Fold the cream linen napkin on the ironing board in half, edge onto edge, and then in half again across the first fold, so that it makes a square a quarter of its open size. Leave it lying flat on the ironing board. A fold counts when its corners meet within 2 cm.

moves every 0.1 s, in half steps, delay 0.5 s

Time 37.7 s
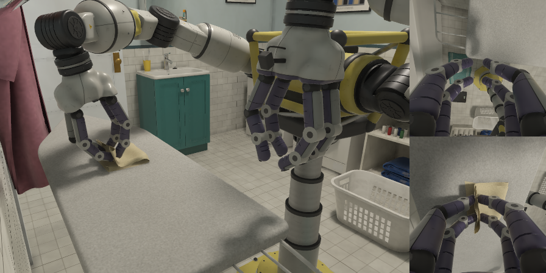C519 R431588458519597515577476559000t529486733i529511733m471513733r471489732e460506555 L539565393490600499436495576024t529525735i529475734m471475734r471525734e646504333

hold
hold
hold
hold
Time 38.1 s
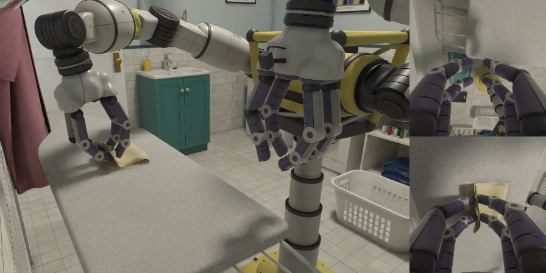C519 R431588458519597515577476559000t529486733i529511733m471513733r471488732e460506555 L539565393490600499436495576024t529525735i529475734m471475734r471525734e646504333

hold
hold
hold
hold
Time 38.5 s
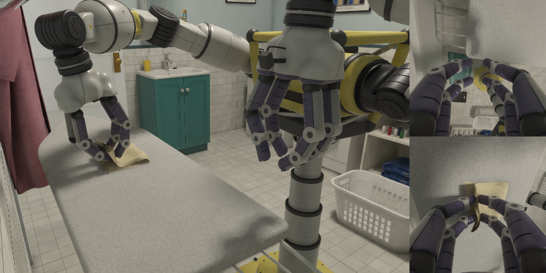C519 R431588458519597515577476559000t529486733i529511733m471513733r471488732e460506555 L539565393490600499436495576024t529525735i529475734m471475734r471525734e646504333

hold
hold
hold
hold
